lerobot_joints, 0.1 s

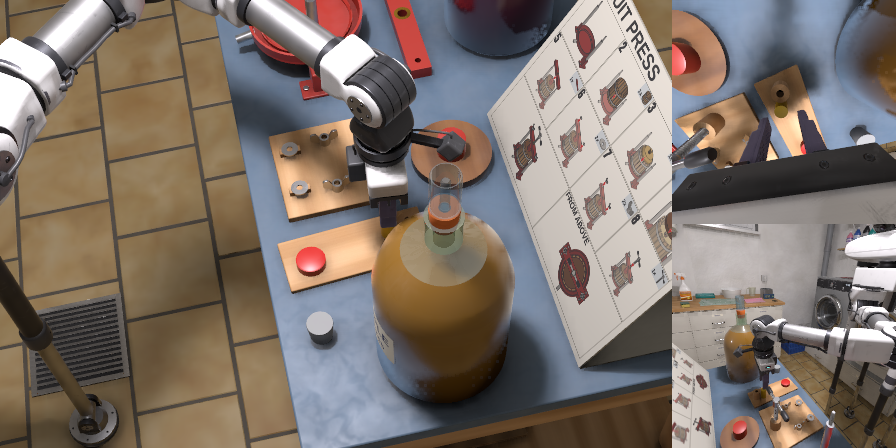R joints -60 90 93 109 91 87 131, 714 45 81, 0 0 -100, 0 -100 0, 37. Torso joints 581. Camera 651 -787 1280, 0 56 -83, 99 -9 -7
{"j1.pos": -59.8, "j2.pos": 90.1, "j3.pos": 92.5, "j4.pos": 108.9, "j5.pos": 90.6, "j6.pos": 87.5, "j7.pos": 131.1, "grip.pos": 34, "t1.pos": 581.0}

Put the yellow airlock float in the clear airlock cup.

{"j1.pos": -60.1, "j2.pos": 90.2, "j3.pos": 92.6, "j4.pos": 108.5, "j5.pos": 90.6, "j6.pos": 87.5, "j7.pos": 131.7, "grip.pos": 34, "t1.pos": 581.0}
